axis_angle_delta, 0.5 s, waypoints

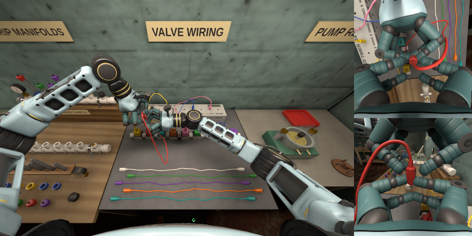R 450 149 203, -5 100 1, 100 5 4, 5, tips 19 -13 108, 19 8 102, -19 5 107, -19 -4 106. L 451 143 220, -1 -25 -97, -99 17 -4, 22, tips 19 19 109, 19 -19 109, -19 -19 109, -19 19 109. Base. Head 0 49. Camera 132 1 590, 66 0 -75, 0 -100 0

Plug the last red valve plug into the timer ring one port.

right position: 0.0 0.0 0.0; gripper: 0.0; thumb: 0.0 1.7 -1.6; index: 0.0 -1.7 -1.3; middle: 0.0 -2.0 -2.4; ring: 0.0 2.0 -2.4
left position: 0.0 0.0 0.0; rotation: -0.20 -0.15 -0.97 0.2; gripper: 1.2; thumb: 0.0 -0.5 0.0; index: 0.0 0.5 0.0; middle: 0.0 0.5 0.0; ring: 0.0 -0.5 0.0
base: 0.0 0.0 0.0
